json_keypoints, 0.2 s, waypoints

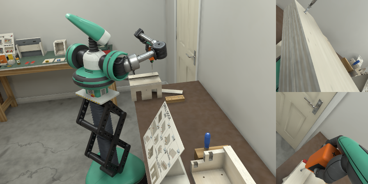R 520 -105 345, 2 3 -100, 87 -50 0, 36, tips 14 22 124, 23 73 125, 6 73 125, -10 43 56, -22 42 51. L 391 -126 105, -71 -70 -4, -70 71 -2, 13, tips 13 -29 124, 21 -57 125, 3 -57 125, -13 -57 121, -29 -55 109. Base. Camera -924 -1190 971, 66 58 -48, 63 -78 -8
{"right": {"points": [516.9, -109.0, 465.1, 495.5, -91.1, 345.1, 543.8, -119.1, 345.3], "thumb": [14.2, 22.2, 124.0], "index": [22.5, 73.5, 125.0], "middle": [5.6, 72.5, 125.0], "ring": [-9.9, 42.9, 55.9], "little": [-21.7, 41.7, 50.7]}, "left": {"points": [475.8, -41.6, 110.3, 379.0, -114.2, 105.1, 402.1, -137.6, 105.8], "thumb": [13.0, -29.5, 124.1], "index": [21.1, -57.4, 125.3], "middle": [2.5, -57.4, 124.6], "ring": [-12.9, -57.1, 121.3], "little": [-29.1, -55.2, 109.2]}, "base": [0.0, 0.0, 0.000]}

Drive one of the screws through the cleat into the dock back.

{"right": {"points": [516.7, -107.7, 466.3, 500.9, -94.5, 346.2, 537.4, -115.9, 346.5], "thumb": [16.1, 56.2, 112.0], "index": [21.1, 56.5, 121.0], "middle": [5.6, 54.2, 118.9], "ring": [-10.1, 43.2, 55.7], "little": [-21.0, 40.9, 51.2]}, "left": {"points": [476.3, -41.5, 111.6, 384.1, -118.6, 104.8, 398.2, -132.9, 104.9], "thumb": [15.2, -65.6, 108.1], "index": [20.1, -41.9, 118.9], "middle": [3.9, -47.5, 119.8], "ring": [-12.3, -51.3, 119.5], "little": [-27.8, -50.3, 107.7]}, "base": [0.1, 0.1, 0.000]}
